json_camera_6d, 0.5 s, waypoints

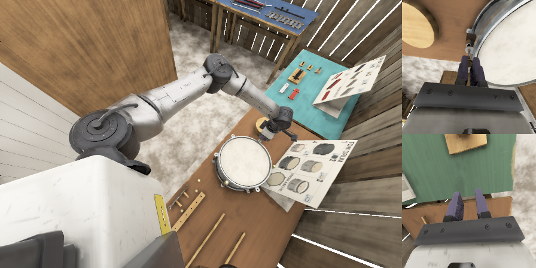R -254 564 542, -17 69 70, -73 -57 38, 27. L 328 12 711, 0 44 90, -68 66 -32, 9. Base. Head 70 64. Camera 867, 0 -44 -90
{"right": {"position": [-0.254, 0.564, 0.542], "rotation": [-0.659, 0.445, -0.606, -0.732, -0.567, 0.379], "gripper": 0.027}, "left": {"position": [0.328, 0.012, 0.711], "rotation": [0.735, 0.611, -0.294, -0.678, 0.660, -0.323], "gripper": 0.009}, "base": [0.000, 0.000, 0.000], "head": [1.215, 1.120]}

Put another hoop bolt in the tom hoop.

{"right": {"position": [-0.254, 0.564, 0.543], "rotation": [-0.659, 0.445, -0.606, -0.732, -0.567, 0.379], "gripper": 0.027}, "left": {"position": [0.329, 0.014, 0.714], "rotation": [0.734, 0.618, -0.282, -0.679, 0.666, -0.308], "gripper": 0.000}, "base": [0.000, 0.000, 0.000], "head": [1.214, 1.120]}
